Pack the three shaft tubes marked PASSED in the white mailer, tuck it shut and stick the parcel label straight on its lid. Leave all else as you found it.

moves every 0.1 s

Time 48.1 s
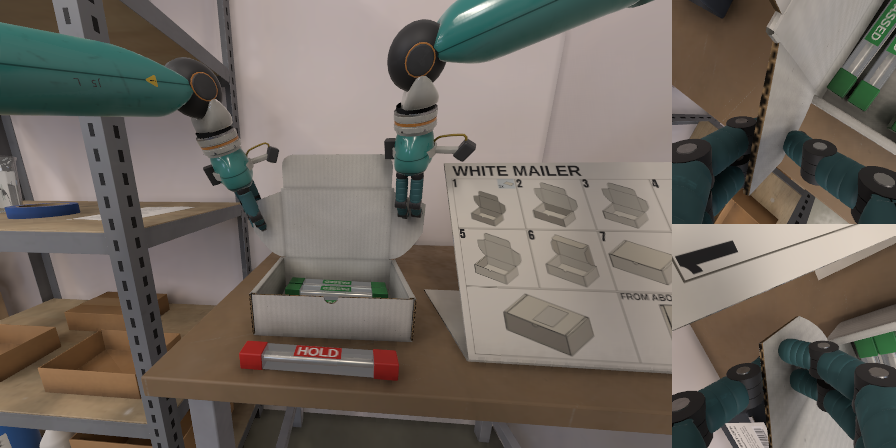C512 R533514356519588544456548424001t500489645i512505645m488511647e588445300 L458522361520589542542531415000t500508645i512493646m488489647e406481274 E486512

R496499494505519512500i500497499m500487495 L504500492499484489500m500512495
R495499495506519513500 L505499493499484489500
R495499495506518513500 L506499493499485489500m500511496
R494498496505517513500 L507499494499485489500
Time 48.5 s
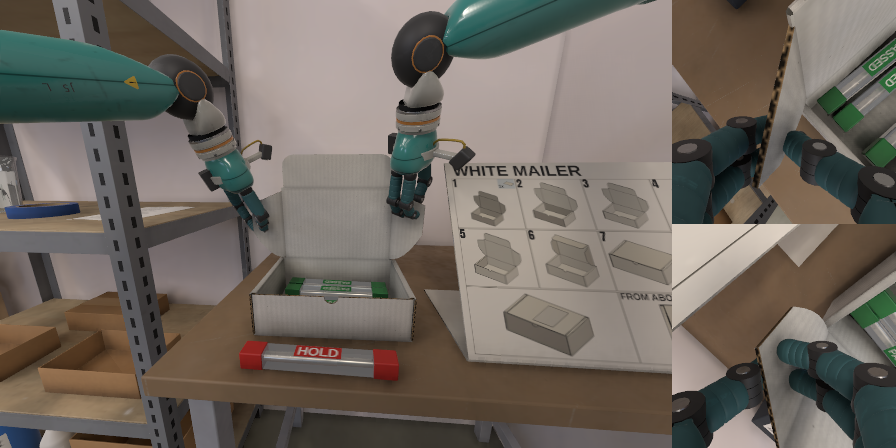C512 R531514354515587547427542446001t500489646i512504645m488510647e589445299 L460522358523586546568520429000t500507645i512493646m488490647e402485272 E486512

R494498496504517513500 L507499494499485489500
R494499496504516513500 L507499494499486490500
R494499496504515513500 L508500495499487490500i500507497
R494499496504515514500t500512495i500499500m500491496 L508500496499487489500
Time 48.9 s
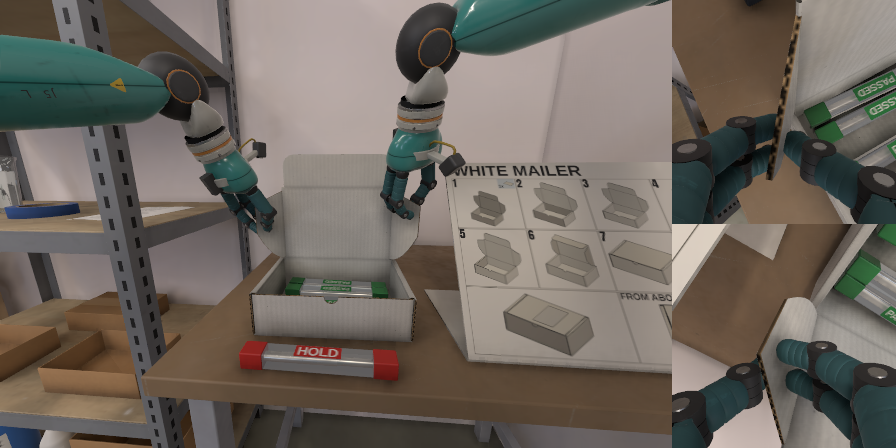C512 R529514352510587548410528468000t500489646i512504645m488508647e591446299 L462522356525583550583507445000t500507645i512493647m488491646e401488270 E486512

R494499497504514514500 L508499496499488489500
R494500498503513513500 L507499496499488490500
R493500498502512513500e504500498 L508500497498488490500
R493500498502511514500 L509500497498489490500
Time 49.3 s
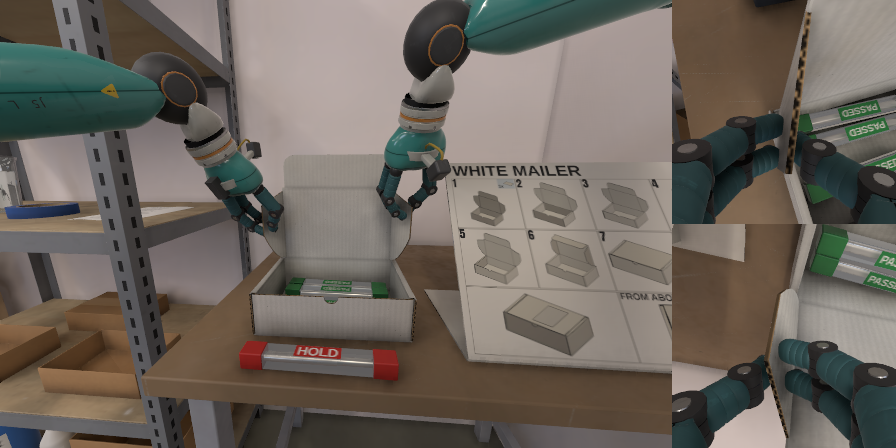C512 R526514351503586551401510488000t500490646i512505645m488507646e593447298 L465522354528580553592493462000t500508645i512493647m488491646e400491269 E486512

R493501499502510514500 L508500498499489490500
R494501500501510512500i500496499m500494498 L508500499499490490500
R495501500500508511500 L507500499499491491500
R496501500500507510500 L506500500499492492500m500508497
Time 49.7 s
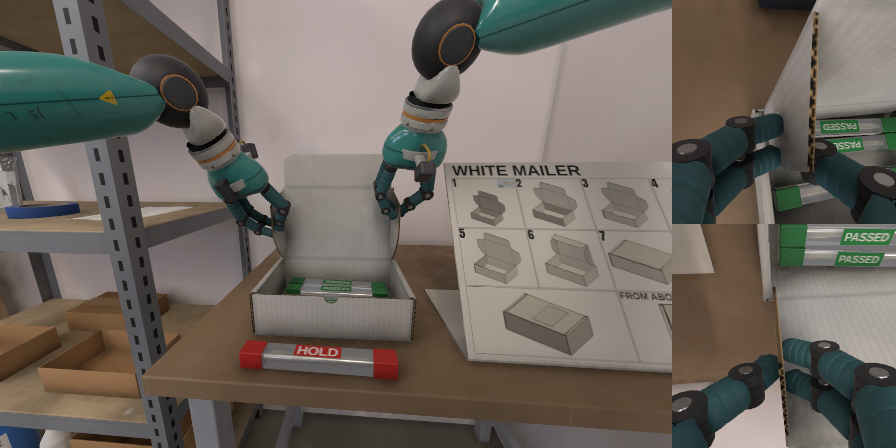C512 R523513351495585553400492503000t500490645i512506646m488506646e596448297 L468522353531577555595479476000t500508645i512492647m488492646e400495268 E486512

R497501499501506509500 L506500500500494493500
R498502496502503506500 L504502498504498495500
R499504492503500502500t500510495i500494497m500494497 L501504495509501496500
R499507488505498501500 L499507492513503497500
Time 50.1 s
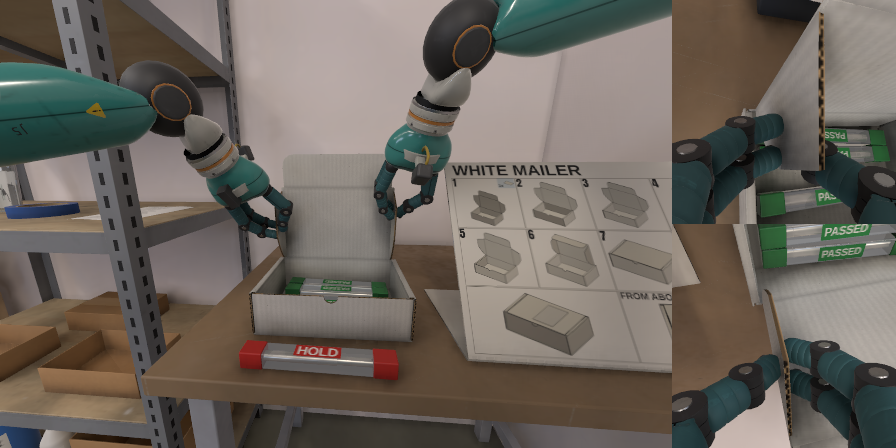C512 R523514350490583555402483508000t500491645i512506646m488506647e598449296 L469522353533573559594473480000t500509645i512492647m488492646e398499265 E486512

R498509485506498501500 L499509490515504497500t500490495m500506498
R499510485506498501500 L499511490516504496500
R499511486506498500500 L499511490516504496500
R499512486506497500500 L499512490516505497500
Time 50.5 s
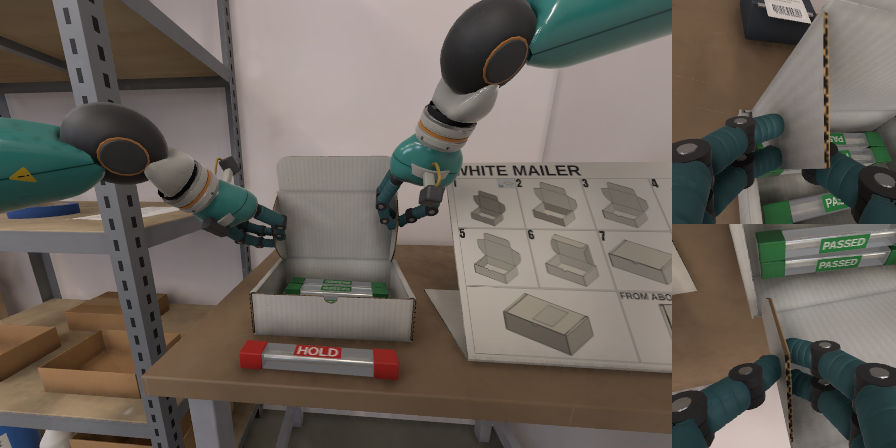C512 R522517344487577563402481504000t500491645i512506646m488506646e600452295 L468526348541555573591474469000t500509645i512492646m488492646e392509254 E486512

R499513486506497500500 L499513491516505497500
R500513487506498501500 L499513492516505497500
R500514488506498500500 L499513493516505498500
R500515490506497500500 L499513494516505498500e505529472
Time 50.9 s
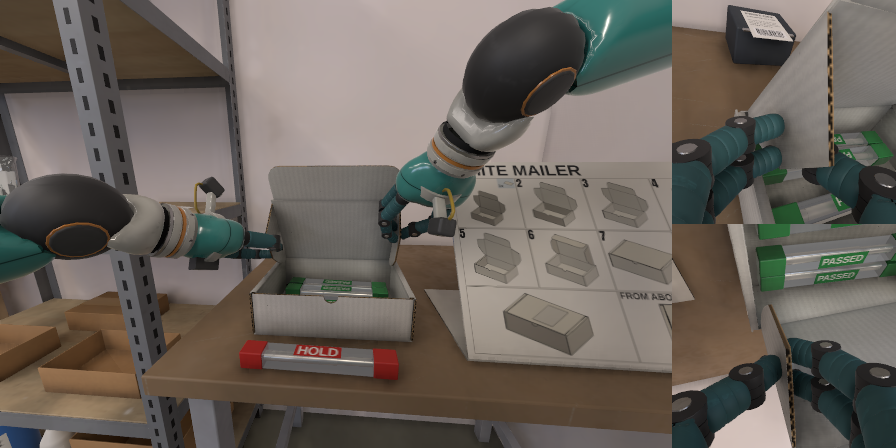C512 R522522339485571569402480499000t500491644i512507646m488506646e602456295 L468530345547535581588479457000t500509645i512492646m488492646e390520243 E486512

R500516490505497500500t500508496i500492496 L500514494516505498500e509531473
R501514492505498500500e499509502 L500513496514505498500e509525478
R501512494504498500500 L500511497511504499500e508517484
L501506499507502499500e505508492
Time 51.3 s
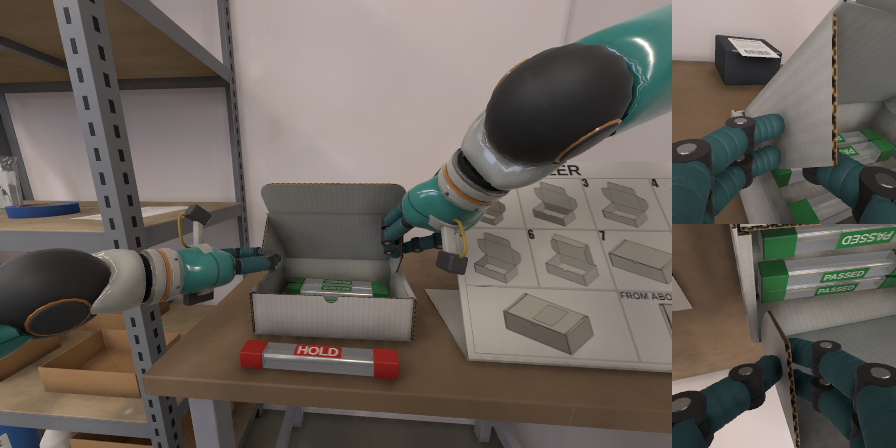C512 R522527336482565574402479494000t500491644i512507646m488507646e602460296 L467535343553518583585487449001t500509646i512492646m488491646e393530233 E486512

Le502503498
hold
hold
R500501500t500506498i500493497m500495498 Lt500486493i500509496m500509498
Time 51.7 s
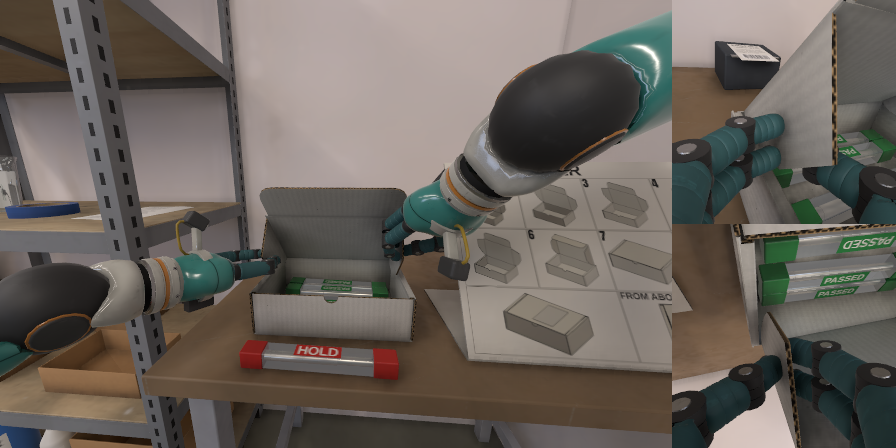C512 R522527335482565574402480494000t500491644i512507646m488507646e602460296 L467535343553515584585488449001t500509646i512492646m488491646e394531233 E486512

R500500499t500502499i500498499m500498499 Lt500478487i500516492m500515494
R500499499497501498500t500499500i500501500m500501500 Lt500474484i500519490m500518492
R499498498494501496500t500498500i500502500m500502500
R498496495493502495500t500497500i500504500m500503500
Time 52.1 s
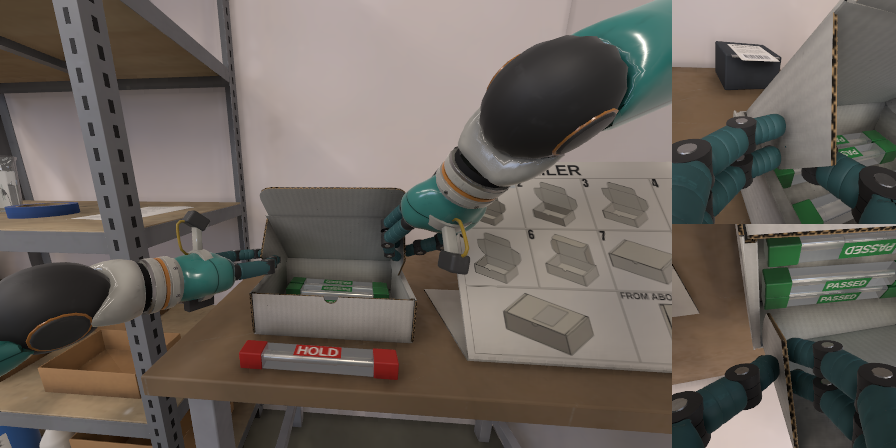C512 R522527334485570570402483496003t500488645i512508646m488508646e601459297 L467535343553515584585488449000t500509645i512493646m488491646e394531232 E486512

R498495492492503495500t500497500i500505500m500505500
R497493490491503496500t500487500i500514500m500514500
R496492489491503496500t500477499i500521500m500521500
R495492488491504495500t500476499i500520500m500520500
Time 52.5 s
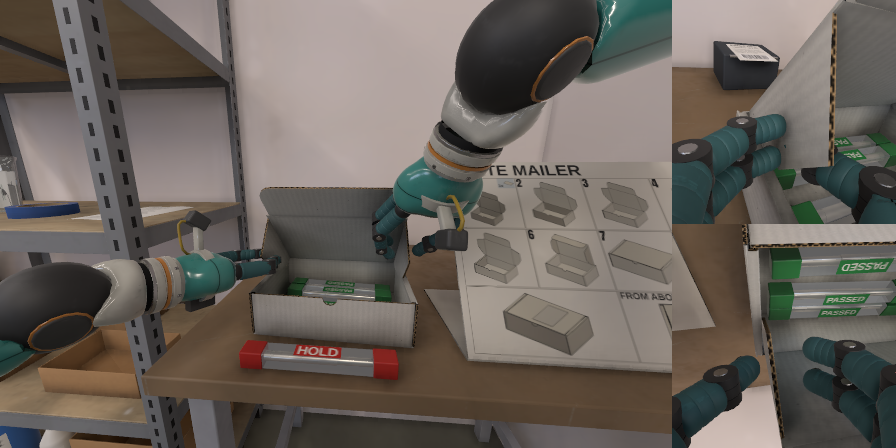C512 R521524329493579561401489502036t500471645i512524646m488524646e597455298 L467535343553515583585488448000t500509645i512494646m488492646e394531233 E486512

R494491488492505495500t500489500
R492490486492506495500t500499501i500506500m500506500
R490490484491507495500
R485487480490508495500
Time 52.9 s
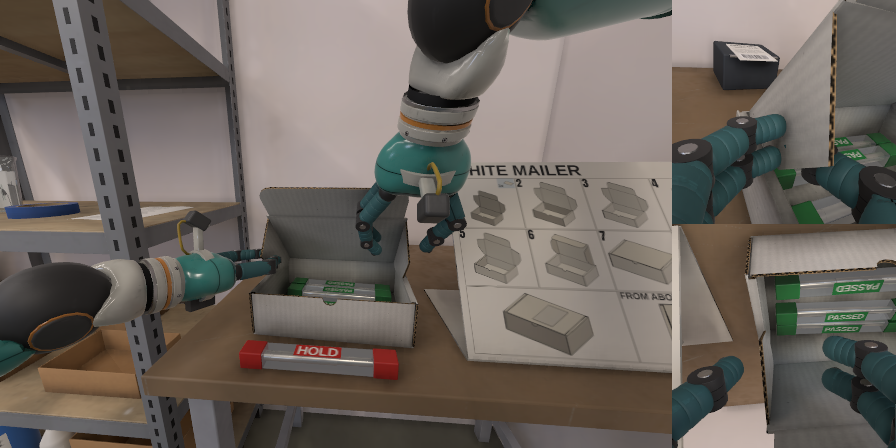C512 R517520323504586551401497512050t500465646i512533646m488532646e588451302 L467535343553516583585488448000t500509645i512494646m488492646e394531233 E486512

R479482477489511495500
R469476475488515494500e447480510
R459472475488519494500
R452469481490522494500
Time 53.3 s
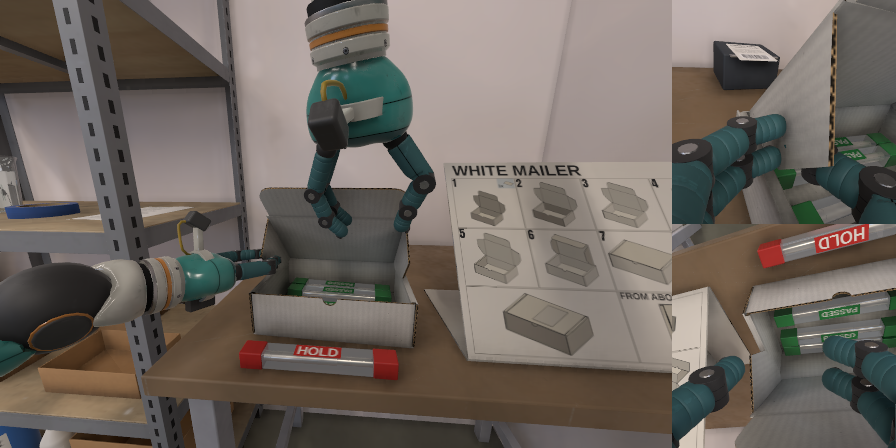C512 R503510312521592533407509535050t500466646i512533646m488532646e567443306 L467535343553515583585488448000t500509645i512494646m488492646e394531233 E486512

R448468488492524495500e432484497
R447469499496525497500e433479488
R448471510499526499500e438477481
R455474522502527501500e449481479
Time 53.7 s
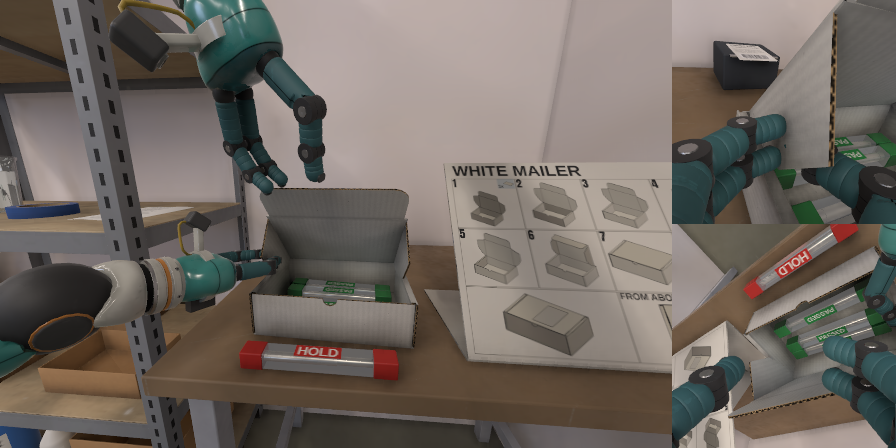C512 R481497312534592517427515566050t500466646i512533646m488532646e538435302 L467535343553515583585488448000t500509645i512494646m488492646e394531233 E486512

R463477532505527504500e457492483
R474481544508528507500
R485486552511529510500
R501494555513530513500
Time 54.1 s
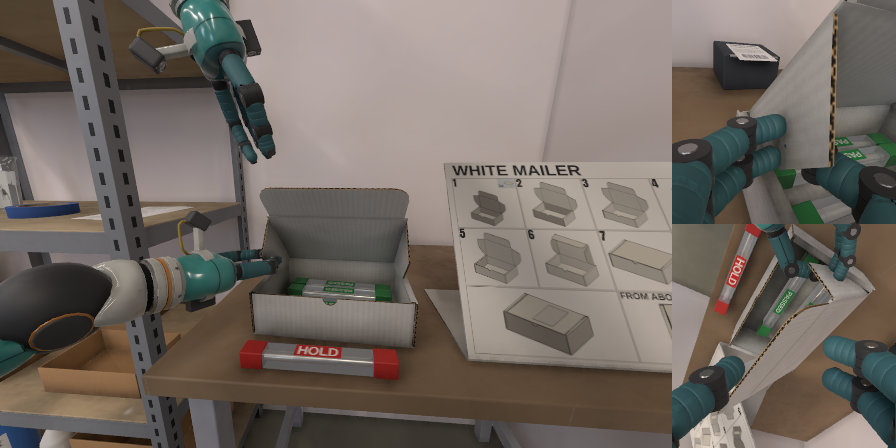C512 R471489331531594514460500592050t500466646i512533646m488532646e524435297 L468535343553515583585488448000t500509645i512494646m488492646e394531233 E486512

R513502551515528517500
R520509538516524520500 L500501500
R520513522515520520500 Lt500474484i500517491m500517493
R515514508513515518500
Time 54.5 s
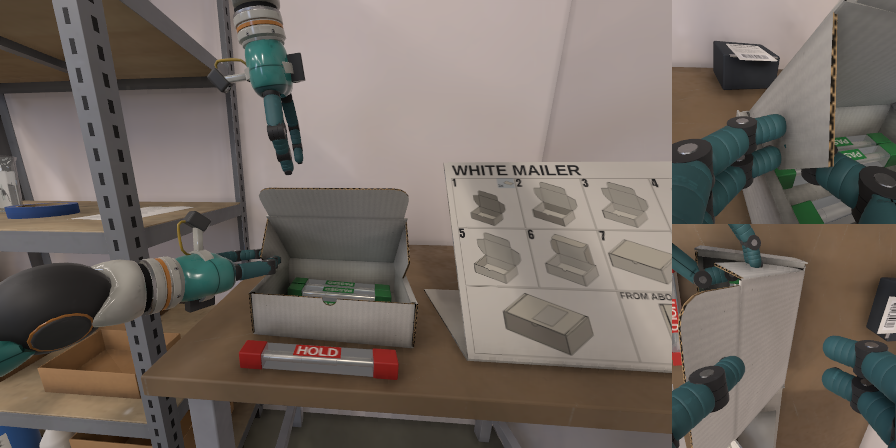C512 R478493345511596527497473596050t500466646i512533646m488532646e539435302 L467535343553515583585488448000t500508645i512494646m488492646e394531233 E486512

R508514498511510515500
R503513490507505509500
R501514486505502503500
R499514485505501500500
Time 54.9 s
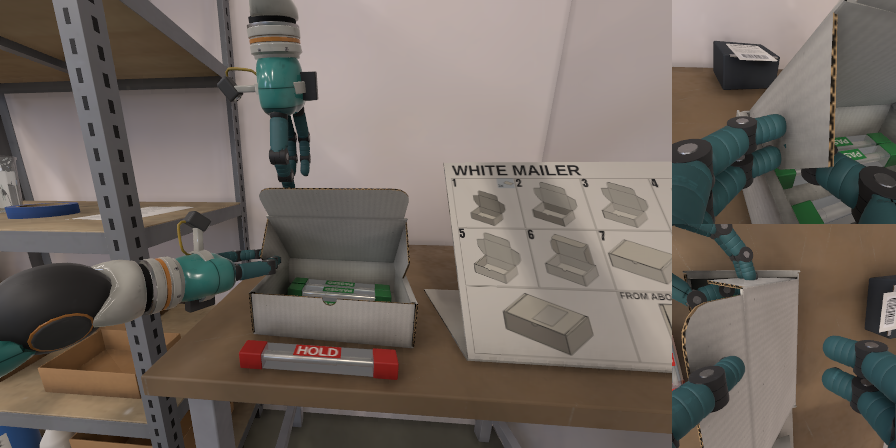C512 R479499340503593537507463593050t500466646i512533646m488532646e550434303 L467535343553515583585488448000t500509645i512494646m488492646e394531233 E486512

R498514485506500500500
R498513487508500500500
R499513488508500499500
R499516490508500499500
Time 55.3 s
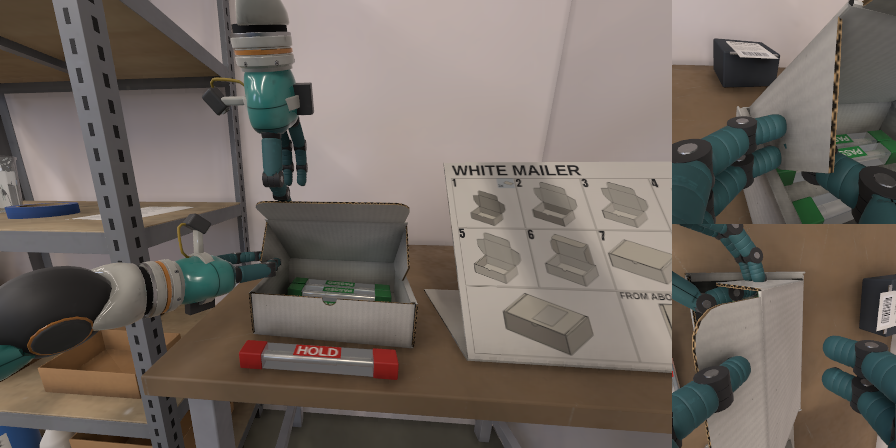C512 R479504335503588548507452588045t500470645i512533646m488532646e549434303 L467536343553516583585488449000t500509645i512494645m488492646e394531232 E486512

R500520493507500499500t500495500
R501525499501500499500t500493501
R502527504495500500500t500491502
R502525508491500500500t500488502e500515506
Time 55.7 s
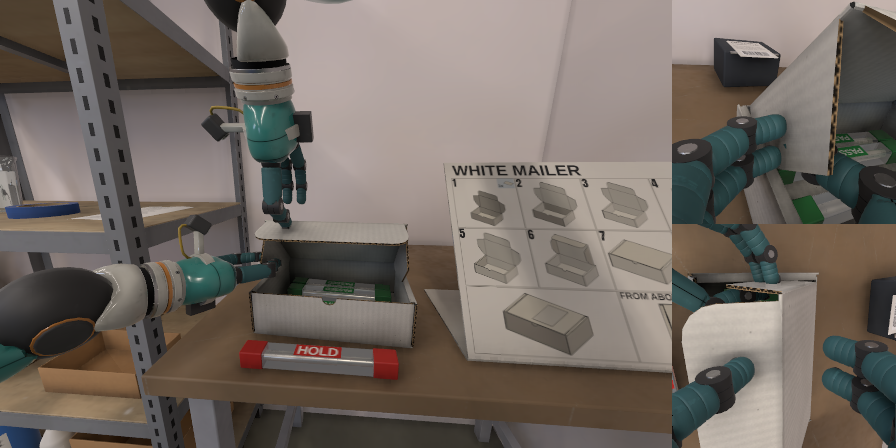C512 R479512335503588547507453588043t500472644i512533646m488532646e548437304 L467536343553516583585488449000t500509645i512494645m488492646e394532233 E486512

R502521509489500500500t500487503e501513505
R501517508488500500500t500487502
R501515509488500500500t500491502
R501512510488500501500t500496501
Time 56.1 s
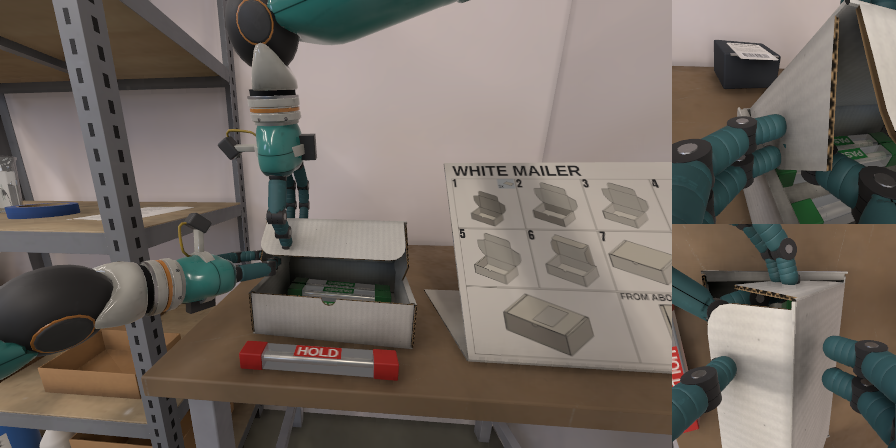C512 R479518338503595530508470595056t500460646i512533646m488532646e548443306 L467536343553516583585488449000t500508645i512494646m488492646e394531233 E486512

R501511510488500501500t500499501
R501510509489500501500t500502500
R501509508490499501500t500504500
R501507506494499500500t500505500
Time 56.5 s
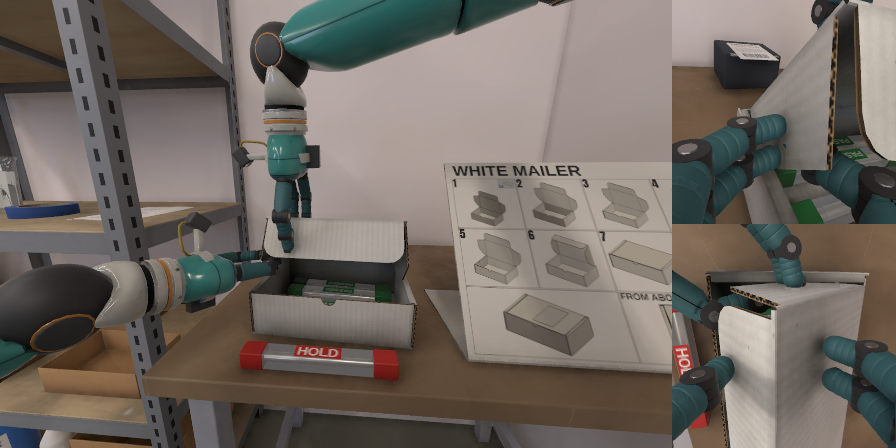C512 R479521341501599515508485599056t500459646i512533646m488532646e548449308 L467536343553516583585488448000t500508645i512494646m488492646e394531233 E486512

R501504503498500500500t500506500
Rt500506500
Rt500506499
R501502502t500506499
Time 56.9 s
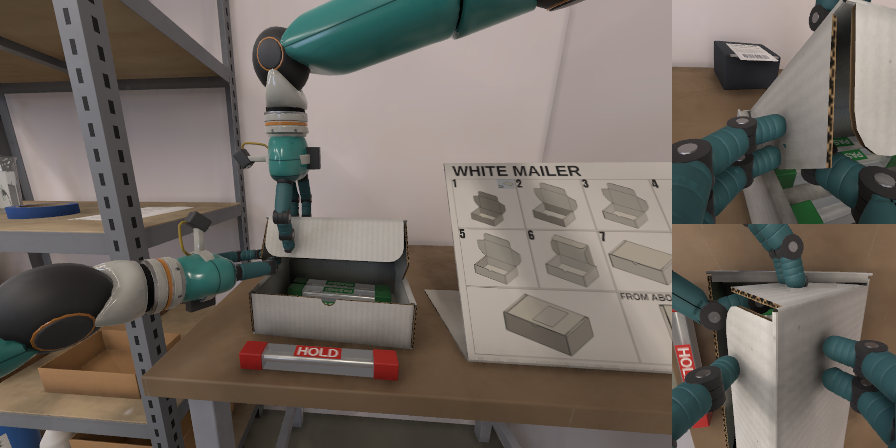C512 R479522341501599514508486599052t500463646i512533646m488532646e548450308 L467535343553516583585488448000t500508645i512494646m488492646e394531233 E486512

Rt500506499
R501503501502500499500t500503500i500499500m500499500
R500505499504500499500t500506500i500496500m500496500
R500505498504500500500t500505499
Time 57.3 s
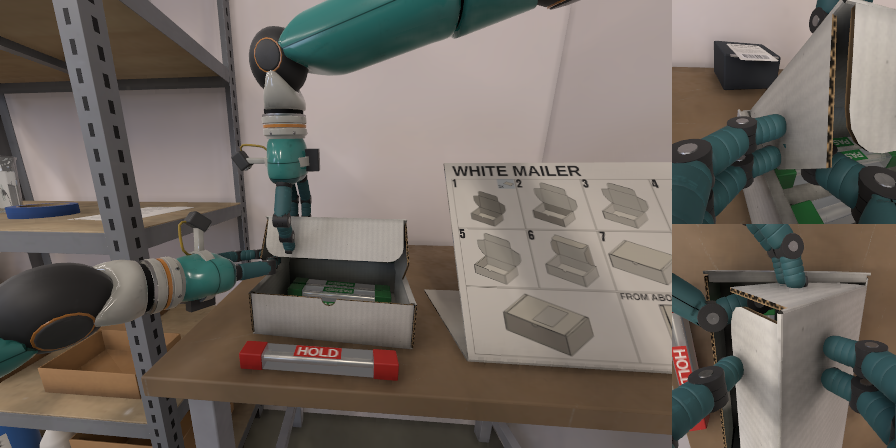C512 R479522340501599517508483598049t500466645i512533646m488532646e548449308 L467536343553516583585488448000t500508645i512494646m488492646e394531233 E486512

hold
Rt500502500
Rt500501500i500498500m500498500
Ri500497500 Lt500477486i500514493m500514494
R501502500500501499500t500503499i500495499m500496499 L500500498t500490495i500506498m500506498
R501501500500502499500 L500500497t500501500i500499500m500499500e499502497
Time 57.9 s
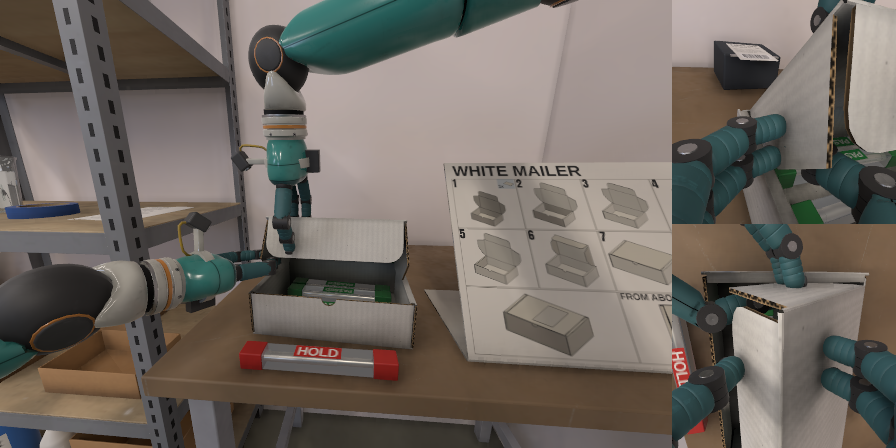C512 R479522340501598519508481598049t500466645i512532646m488532647e548449308 L467536343553515583585488448000t500509645i512493646m488491646e394531233 E486512

R501499500 L500500496t500502500i500498500m500498500e500503496
R502498500499502500500t500504500i500497500m500497500 L499500495t500503500i500497500m500497500e500504495
R501497500500503500500t500505500i500496500m500496500 L496499485t500503500i500497500m500497500e498507484
R501497500500503500500 L490499472t500508500i500492500m500493500e496511470
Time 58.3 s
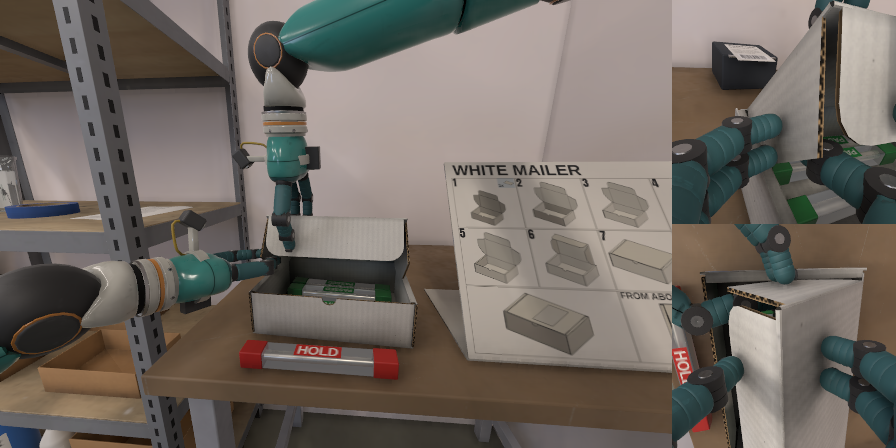C512 R479521340502598518511482598048t500465645i512531646m488531646e548448308 L467535340554515583584487448006t500512645i512490646m488488646e394533229 E486512

R501497500500502500500 L476492471m500494500e484501467
R500498500500502500500 L462486478i500494500e468482474
R500502497504501499500 L460484488e463471484
R499507493508500499500t500506499i500496499m500495499 L467488496e469470492
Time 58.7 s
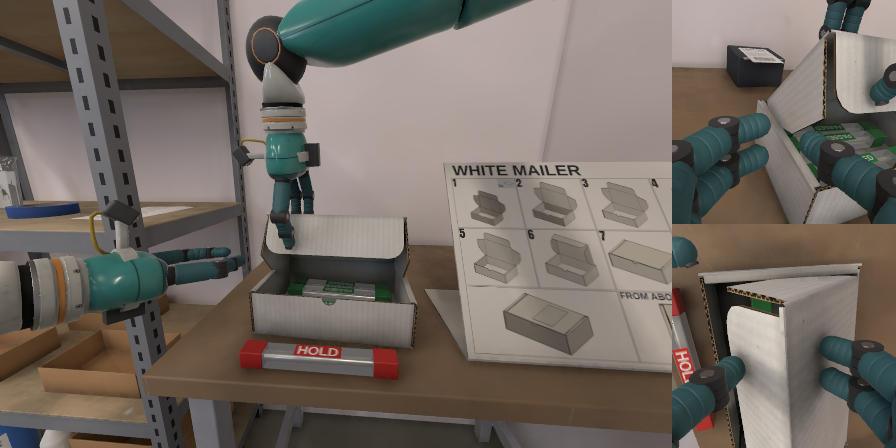C512 R480521340503598520514479597047t500467645i512531647m488531647e548447308 L453530330553515583585487448019t500519645i512483646m488483646e383528218 E486512

R499511491511500499500 L480493500e482480497
R499512491512500498500
R499513492511500498500 L499500500
R499513492511500498500e489495497
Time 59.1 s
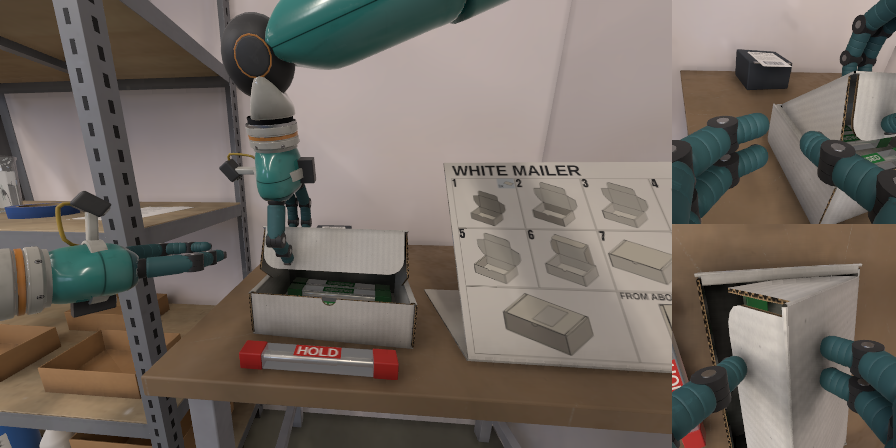C512 R479525336505593536513463592046t500467645i512531646m488531647e546446307 L448528330554515583584487448019t500519645i512482646m488482646e379523217 E486512

R499513493512500499500e487496497
R499514493512500499500e486501498
R499515494511500498500
R499514496510500498500
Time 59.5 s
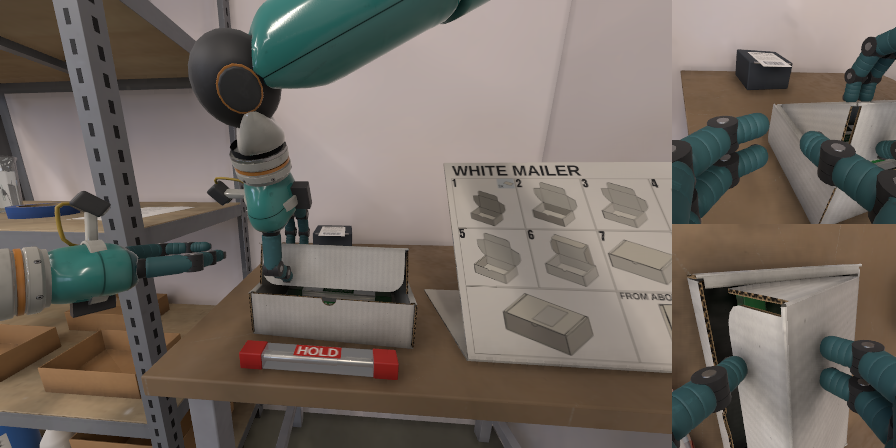C512 R479531334507585552512448584046t500468645i512531646m488531647e540446306 L448528330554515583584487448019t500519645i512482646m488482646e379523217 E486512

R499509497506500499500
R500504499
hold
R500501501500500500500
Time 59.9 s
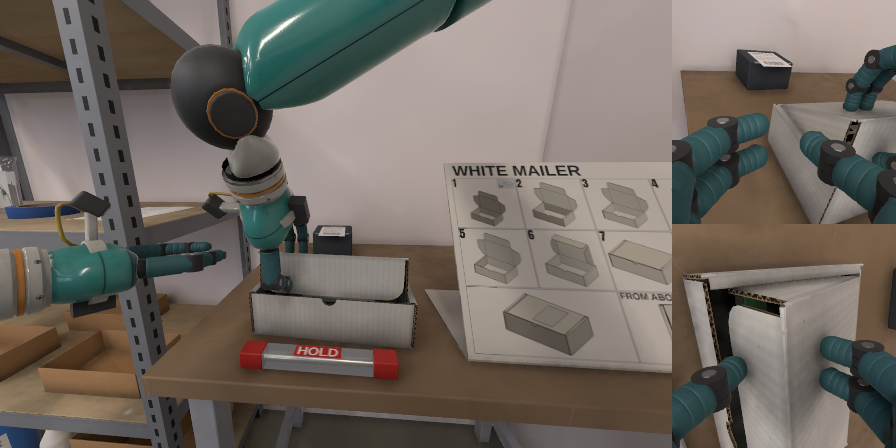C512 R479533333508582557511442581046t500468645i512530646m488530646e538447306 L448528330554515583584487448019t500519645i512482646m488482646e379523217 E486512

hold
R500501500t500504500
R499504496496500500500t500502500i500498500m500498500
R499507490493500501500t500499500i500501500m500501500
R499505489491500501500t500498500i500501500m500501500
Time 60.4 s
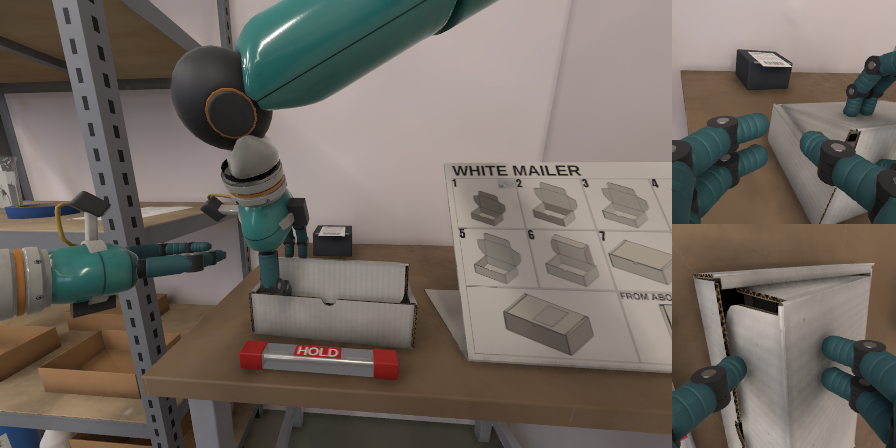C512 R478534332508584554512445583048t500467646i512532646m488532647e539447306 L448528330554515583584487448019t500519645i512482646m488482646e379523217 E486512

R499502492490500501500t500496500i500502500m500501500
R499500496489500502500t500497500
R499500498490500502500
R499500499490500501500m500498499
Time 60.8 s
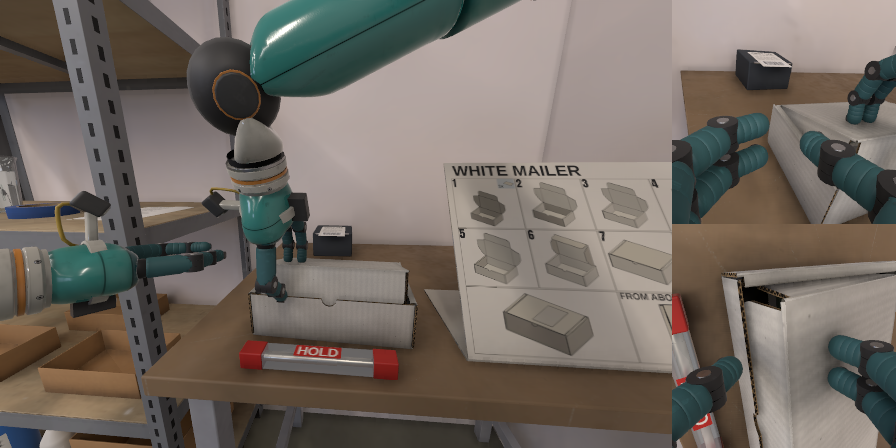C512 R478534329506591541513459590055t500464645i512536647m488537647e542449307 L448528330554515583584487448019t500519645i512482646m488482646e379523217 E486512

R500499500490500501500i500497499m500497499
R500500500490500501500m500496499
R500503499490500501500
R500509498490500501500i500496500m500496500
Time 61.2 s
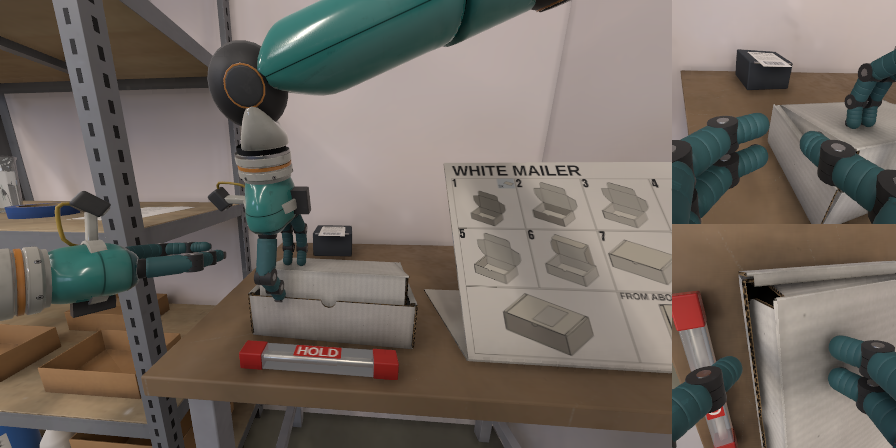C512 R478534328504596528513472595055t500464645i512536646m488537646e545451308 L448528330554515583584487448019t500519645i512482646m488482646e379523217 E486512

R500514496492500501500m500495500e502509502
R500517496495500501500i500496500e499509502
R500516498
R500511499m500496500
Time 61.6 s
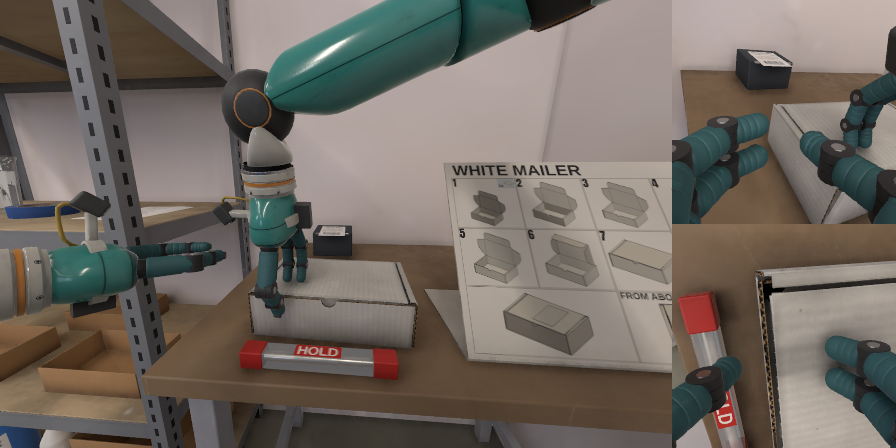C512 R478540327503598521514479597053t500464645i512534646m488535646e545454309 L448528330554515583584487448019t500519645i512482646m488482646e379523217 E486512

hold
hold
R499489497t500502500i500496500m500495500 L499507509494500501500t500497500i500502500m500502500
R500475497500499501500t500511500i500489500m500489500 L498513518487499502500t500498499i500501500m500501500
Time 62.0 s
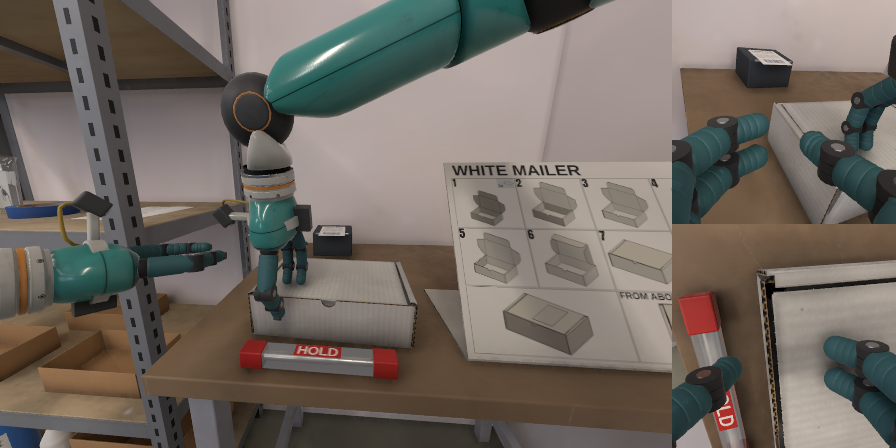C512 R478539326504598521514479597051t500464645i512532646m488533646e545454309 L448529331554518582584486448019t500519645i512483646m488483646e378522219 E486512

R505466509505498503500t500512500i500489500m500488500 L496517524481499502500t500494498i500504499m500504499
R514469522509497504500t500512500i500494501m500495500 L495521524476500500500t500499500i500500501m500501500
R520476538515496504500t500505500i500496500m500495500e527483497 L497517523474499499500t500497499i500502499m500502499
R523485549520497503500t500501500i500499500m500499500e524488497 L501510521473499499500t500500501i500501500m500501500
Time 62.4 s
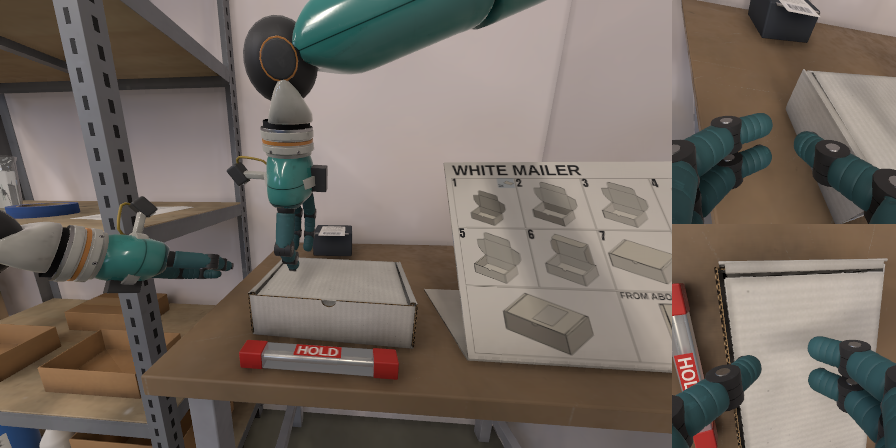C512 R481527333498595531511470595030t500477645i512523647m488523646e554446308 L446537340553541575585473455013t500515645i512484646m488485646e378512234 E486512

R521492555522498501500t500504499i500496499m500495499e516497499 L507503517472499499500t500499500
R516495558521499500500t500501500i500499500m500499500e509502500 L510496514472498500500t500496499i500504499m500504499
R513500558520500499500t500505499i500497500m500497500 L514492510472498500500t500500501i500499500m500499500
R511502559520500499500t500499500i500501500m500501500 L516487509473498500500t500497499i500502499m500502499
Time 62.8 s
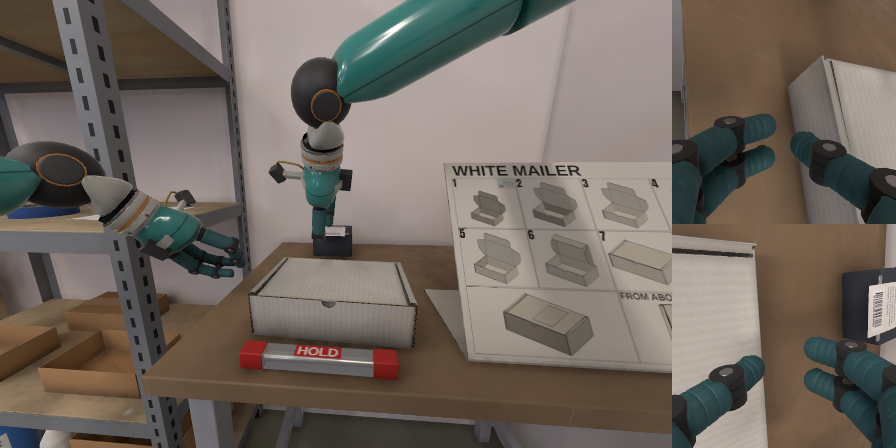C512 R490524360496579561509440579024t500479645i512521646m488520646e558447308 L450537347552569551585455474008t500513644i512487645m488487645e385502252 E486512

R508506560520500498500i500500501m500500501 L517485506473498500500t500503501i500499501m500499501
R505507561520501497500t500498501e484523505 L516484504474498501500
R502511561520502496500e474529505 L513484502475499501500
R500515558519502496500e471534503 L510486501477500501500
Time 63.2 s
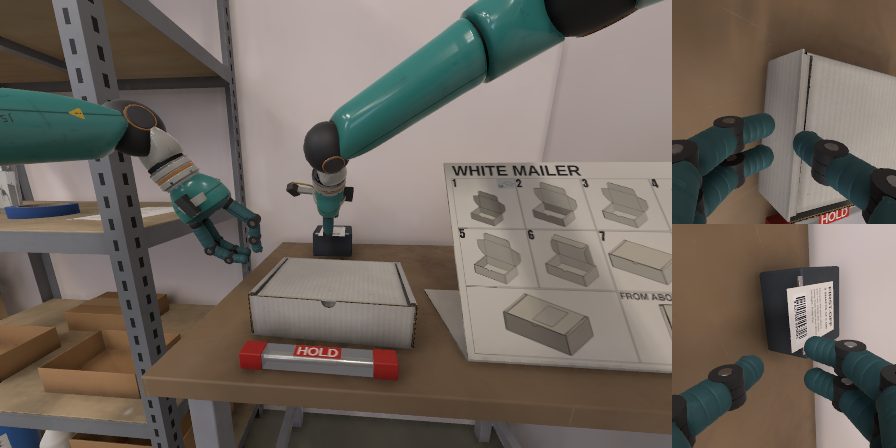C512 R493526387501559581507419559025t500478646i512521647m488521647e552457310 L457531348550584522586449494012t500515645i512486646m488486646e398491267 E486512

R499518546515502495500 L506491500481501501500
R497515534512502495500 L504494500486502501500
R497510517507501497500 L502499499492501501500
R498504505
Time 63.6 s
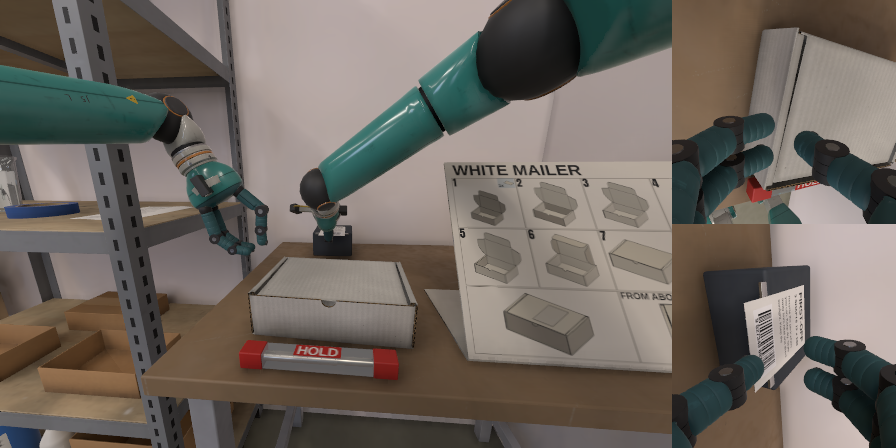C512 R493531402506545589503411545025t500478646i512521647m488520647e541469310 L459528347550587503587450503012t500515645i512486646m488486646e408485275 E486512

L500500500500500500500
hold
hold
hold
hold
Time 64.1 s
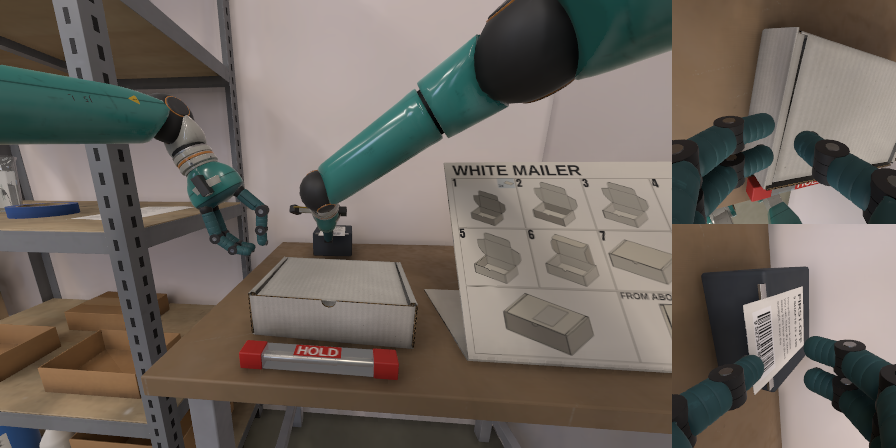C512 R493532402506544590503410544025t500478646i512521647m488520647e541470310 L459528347550587502587450504012t500515645i512486646m488486646e409485275 E486512

R500509503
R500517507
R501519509
R501514511
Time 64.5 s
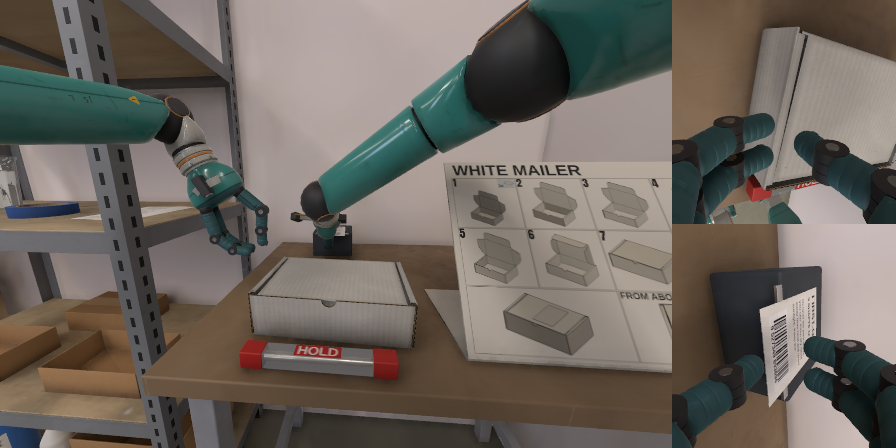C512 R493537404506544589503410544025t500478646i512521647m488520647e539475309 L459528347550587502587450504012t500515645i512486646m488486646e409485275 E486512

R501509512
R501504512
R501500508
hold
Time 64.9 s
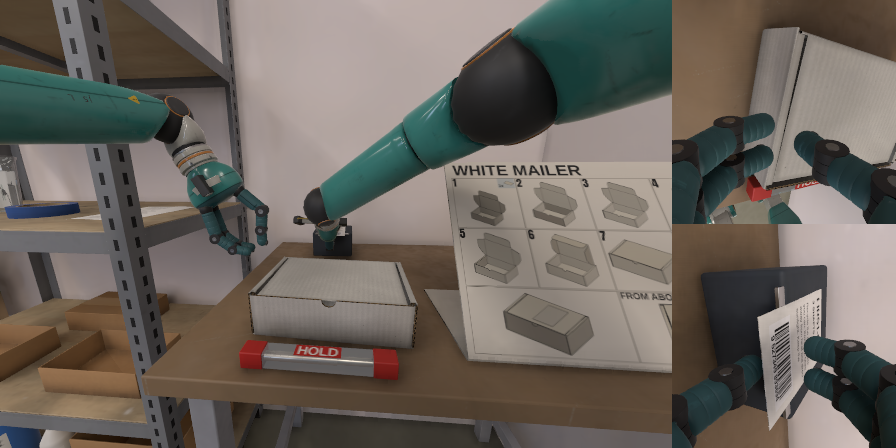C512 R493539409506544590503410544025t500478646i512521647m488520647e536480308 L459528348550587503587450504012t500515645i512486646m488486646e409485275 E486512

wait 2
Rt500506500i500494500m500494500
hold
Rt500506500i500494500m500493500
Rt500506499i500493499m500493499
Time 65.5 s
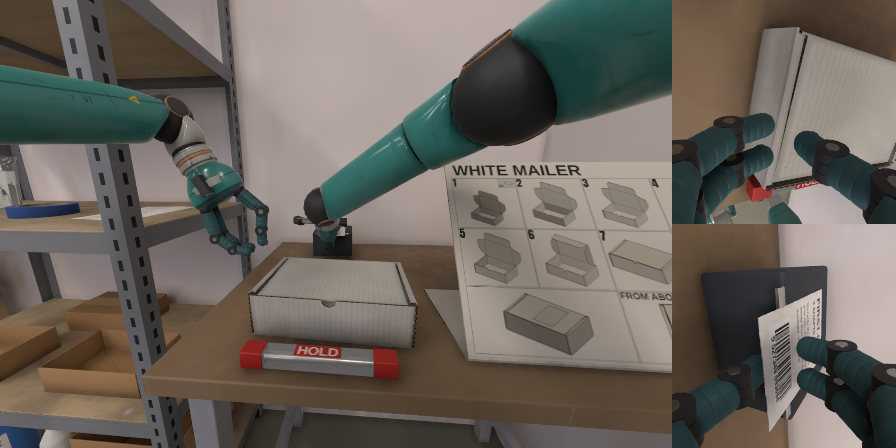C512 R493539409506544590503410544014t500484646i512516647m488515647e536480308 L459528348550587503587450504012t500515645i512486646m488486646e409485275 E486512

Rt500506500i500494500m500493500
Rt500505500i500494500m500494500
Rt500505500i500495500m500494500
Rt500505500i500494500m500495500
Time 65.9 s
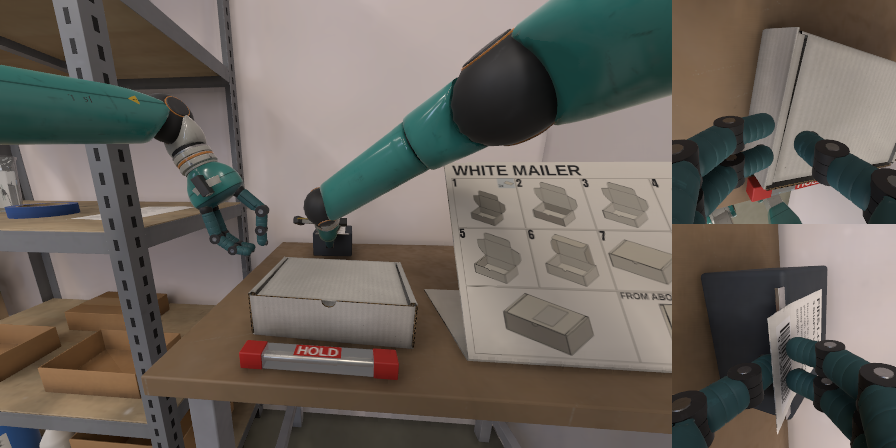C512 R493539409506544590503410544001t500490646i512509647m488508647e536480308 L459528348550587503587450504012t500515645i512486646m488486646e409485275 E486512

R500495499t500501499i500498499m500498499
R500485497t500504498i500496498m500496498e504484503
R500476493t500508496i500495497m500493497e508475504
R499470490t500509496i500494497m500494497e512471504
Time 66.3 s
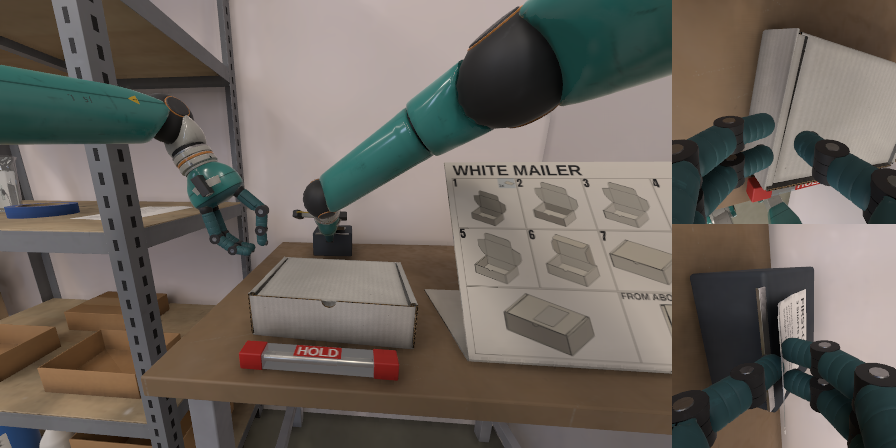C512 R493534408506544590503410544000t500492645i512506646m488506647e538474309 L459528347550587503587450504012t500515645i512486646m488486646e409485275 E486512

R500469490t500508496m500494497e512472503
R499470490t500509496i500493497m500493497e511474502
R500470487502501500500e512474501
R502477478504502500500e513477500
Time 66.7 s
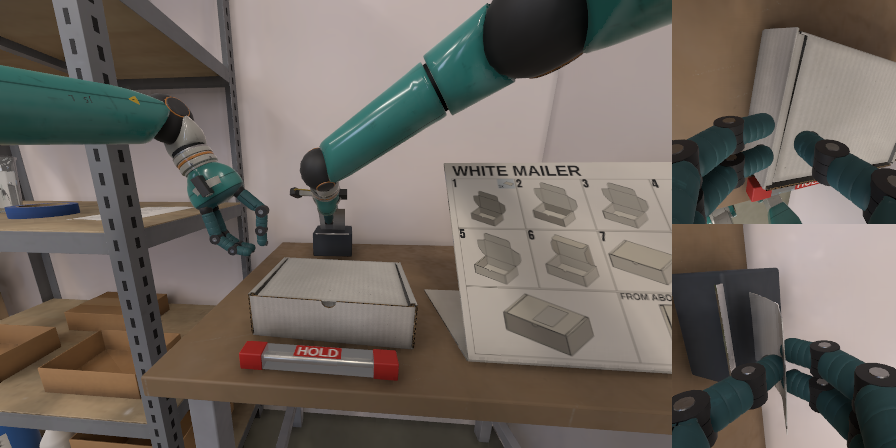C512 R493521403506543590503410543000t500492645i512506646m488505646e543463310 L459528348550587503587450504012t500515645i512486646m488486646e409485275 E486512

R506483465505502500500e517477499
R510488450505502500500e520477498
R512497439505502500500e518482498
R511501436504502500500e512488499
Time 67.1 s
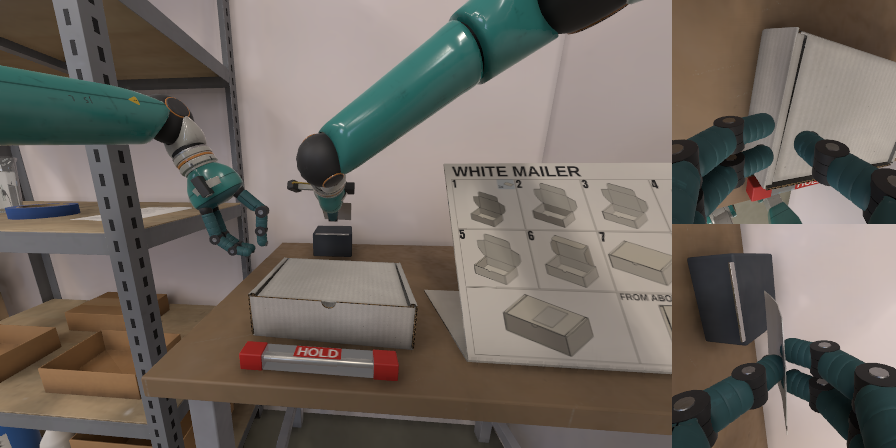C512 R496516383508536593504407536000t500493645i512506646m488505646e551454309 L459529347550587502587450504012t500515645i512486646m488486646e409485275 E486512

R509503436503502499500e505492499
R508505436503502499500e497497499
R506508437503502499500e490504500
R503515440502503499500e482513502
